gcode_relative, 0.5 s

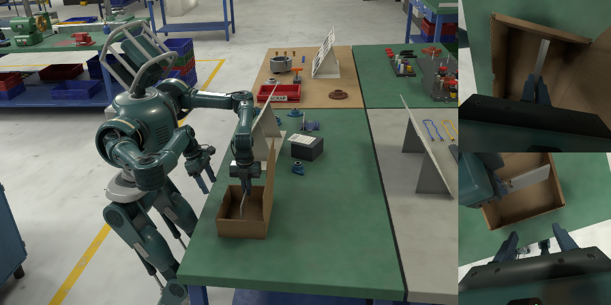R 328 -133 159, 35 0 -94, 2 -100 0, 70. L 448 -67 103, 0 0 -100, 99 12 0, 5. Base. Camera 898 -1369 986, -32 83 -46, 94 32 -8

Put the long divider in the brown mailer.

T2 G91 G1 X0.2 Y2.9 Z-32.4 A0.0 B0.0 C0.0 S4.6
